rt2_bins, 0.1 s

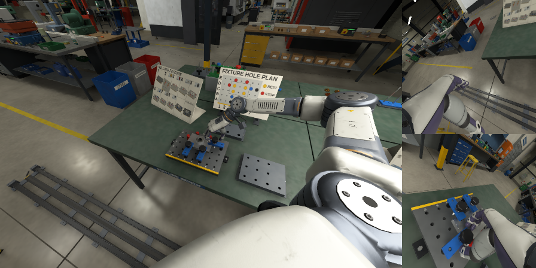R 503 -322 954, 0 -1 -100, 37 93 -1, 45, tips 15 17 124, 24 77 125, 6 76 125, -10 40 66, -21 39 60. L 412 464 1217, 0 0 -100, -100 0 0, 96, tips 15 12 123, 21 -106 124, 4 -106 125, -13 -107 122, -28 -104 102. Base. Head -28 47. Camera 121 -38 1491, 61 -32 -73, -47 -88 0

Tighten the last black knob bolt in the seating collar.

0 128 129 128 127 128 169 136 128 128 128 128 128 128 128 128 128 128 128 128 128 128 128 128 128 128 128 128 128 0 128 128 128 128 128 128 128 128 128 128 128 128 128 128 128 128 128 128 128 128
